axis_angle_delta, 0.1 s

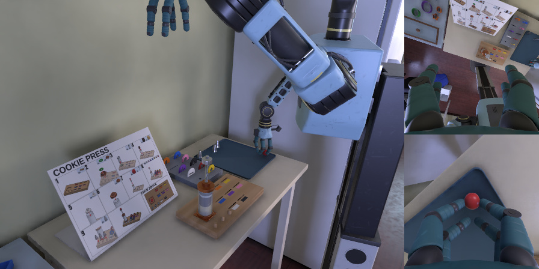R 264 -493 37, 0 0 -100, -59 81 0, 22, tips 19 -18 131, 19 20 131, -19 12 128, -19 -9 129. L 449 192 669, 0 0 -100, 0 -100 0, 112, tips 19 66 131, 19 -66 131, -19 -66 131, -19 66 131. Base. Camera 119 920 745, 28 -87 -41, -95 -32 2

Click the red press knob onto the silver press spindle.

right position: 2.5 1.5 3.6; rotation: 0.54 0.69 0.48 0.1; gripper: 0.7; thumb: 0.0 0.3 -0.1; index: 0.0 -0.7 -0.2; middle: 0.0 0.3 0.1; ring: 0.0 -0.3 0.1
left position: 0.0 0.0 0.0; rotation: -1.00 0.07 -0.02 0.1
base: 0.0 0.0 0.0
